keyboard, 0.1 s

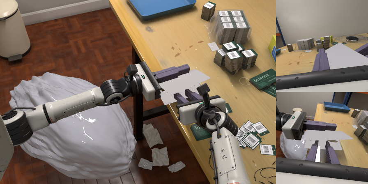R 140 757 652, -25 49 84, 96 0 29, 28. L 154 723 732, 92 0 38, 38 0 -92, 0. Camera 775, 0 75 66, 100 0 0

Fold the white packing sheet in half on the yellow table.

-
